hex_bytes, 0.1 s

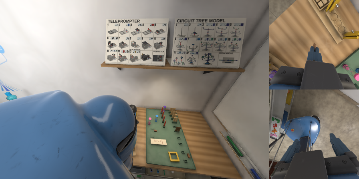R 278 763 -175, 0 100 0, 50 0 -87, 94. L -61 732 540, -18 94 28, 84 0 54, 2. Base. Head 60 35. Camera 1640, 0 57 82, 100 0 0

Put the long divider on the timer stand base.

8008008008008008000008CE7F484E8507FF727FF4800800800800800
